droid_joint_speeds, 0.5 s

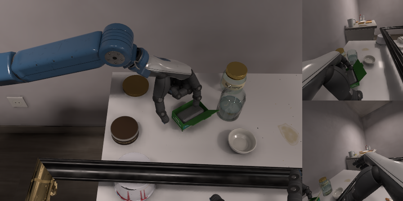R joints -29 55 18 121 23 -17 84, 660 -484 221, 66 53 -53, 75 -54 38, 136, tips 21 -15 175, 30 148 177, 6 149 178, -18 150 173, -40 147 146. L joints 41 4 -46 86 27 -67 46, 775 -191 98, -9 -42 -90, -98 22 0, 58, tips 21 -12 177, 21 -121 178, 9 -62 105, -14 -57 94, -30 -55 85. Torso joints 380. Camera 366 -483 790, 42 43 -80, 71 -70 0

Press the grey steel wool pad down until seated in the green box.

[0.00, 0.00, 0.00, 0.00, 0.00, 0.00, 0.00, 0.00, 0.000, 0.000, 0.000, 0.000, 0.000, 0.000, 0.000, 0.000, 0.000, 0.000, 0.000, 0.000, 0.000, 0.000, 0.000, -0.09, -0.02, -0.02, -0.11, -0.08, 0.15, 0.00, 0.57, 0.000, 0.000, 0.000, 0.000, 0.000, 0.000, 0.000, 0.000, 0.000, 0.000, 0.000, 0.000, 0.000, 0.000, 0.000, 0.001]
